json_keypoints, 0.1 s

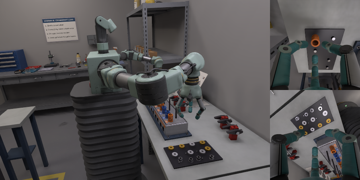R 390 -394 235, 0 0 -100, -50 87 0, 59, tips 0 -38 146, 32 19 146, -32 19 146. L 503 440 92, 0 0 -100, 50 -87 0, 41, tips 0 28 146, 25 -14 146, -25 -14 146. Base. Camera 34 -1056 625, 15 93 -34, 98 -18 -6
{"right": {"points": [390.2, -394.4, 355.0, 410.0, -428.6, 235.0, 370.7, -359.9, 235.0], "thumb": [0.0, -37.9, 146.4], "index": [32.5, 18.7, 146.5], "middle": [-32.5, 18.7, 146.4]}, "left": {"points": [503.2, 439.6, 212.0, 518.5, 413.3, 92.0, 488.2, 465.9, 92.0], "thumb": [0.0, 28.0, 146.5], "index": [24.8, -13.8, 146.2], "middle": [-24.7, -14.4, 146.3]}, "base": [0.0, 0.0, 0.000]}

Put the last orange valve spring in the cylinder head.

{"right": {"points": [390.1, -394.4, 355.1, 409.9, -428.7, 235.0, 370.5, -359.8, 235.1], "index": [32.8, 18.8, 146.5], "middle": [-31.9, 18.8, 146.2]}, "left": {"points": [503.5, 439.1, 207.2, 518.6, 413.3, 87.2, 488.7, 465.0, 87.1], "thumb": [0.0, 27.1, 146.0], "index": [24.6, -13.4, 146.3], "middle": [-24.4, -14.1, 146.3]}}
